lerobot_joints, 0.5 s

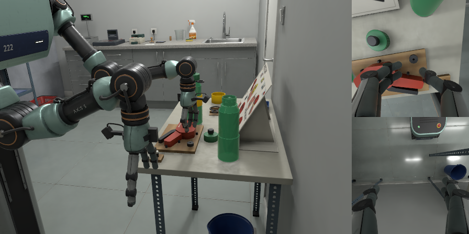R joints 27 0 88 0 -115 -90, 544 -238 163, 0 0 -100, 0 100 0, 126, tips 0 -75 146, 12 74 147, -12 74 147. L joints 30 1 70 1 -100 76, 577 250 96, 0 0 -100, -24 -97 0, 35, tips 0 27 145, 12 -25 146, -12 -25 147. Torso joints 835. Base. Camera 755 -786 536, -20 91 -36, 98 20 -5
{"right_j1.pos": 27.1, "right_j2.pos": 0.0, "right_j3.pos": 87.9, "right_j4.pos": -0.1, "right_j5.pos": -115.0, "right_j6.pos": -90.0, "right_grip.pos": 100, "right_thumb_x.pos": 0.0, "right_thumb_y.pos": -74.9, "right_thumb_z.pos": 145.6, "right_index_x.pos": 11.5, "right_index_y.pos": 73.6, "right_index_z.pos": 146.7, "right_middle_x.pos": -11.5, "right_middle_y.pos": 73.6, "right_middle_z.pos": 146.7, "left_j1.pos": 30.3, "left_j2.pos": 1.5, "left_j3.pos": 70.3, "left_j4.pos": 1.2, "left_j5.pos": -100.2, "left_j6.pos": 75.6, "left_grip.pos": 28, "left_thumb_x.pos": 0.0, "left_thumb_y.pos": 26.7, "left_thumb_z.pos": 145.1, "left_index_x.pos": 11.5, "left_index_y.pos": -25.4, "left_index_z.pos": 146.2, "left_middle_x.pos": -11.5, "left_middle_y.pos": -25.4, "left_middle_z.pos": 146.9, "t1.pos": 835.3, "forward.pos": 0.0, "left.pos": 0.0, "turn_left.pos": 0.0}

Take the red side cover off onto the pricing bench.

{"right_j1.pos": 27.1, "right_j2.pos": 0.0, "right_j3.pos": 87.9, "right_j4.pos": -0.1, "right_j5.pos": -115.0, "right_j6.pos": -90.0, "right_grip.pos": 100, "right_thumb_x.pos": 0.0, "right_thumb_y.pos": -74.9, "right_thumb_z.pos": 145.6, "right_index_x.pos": 11.5, "right_index_y.pos": 73.6, "right_index_z.pos": 146.8, "right_middle_x.pos": -11.5, "right_middle_y.pos": 73.6, "right_middle_z.pos": 146.8, "left_j1.pos": 27.8, "left_j2.pos": 6.3, "left_j3.pos": 75.1, "left_j4.pos": 5.6, "left_j5.pos": -102.5, "left_j6.pos": 54.1, "left_grip.pos": 28, "left_thumb_x.pos": 0.0, "left_thumb_y.pos": 27.0, "left_thumb_z.pos": 145.2, "left_index_x.pos": 11.5, "left_index_y.pos": -24.9, "left_index_z.pos": 145.4, "left_middle_x.pos": -11.5, "left_middle_y.pos": -25.7, "left_middle_z.pos": 147.5, "t1.pos": 835.3, "forward.pos": 0.0, "left.pos": 0.0, "turn_left.pos": 0.0}
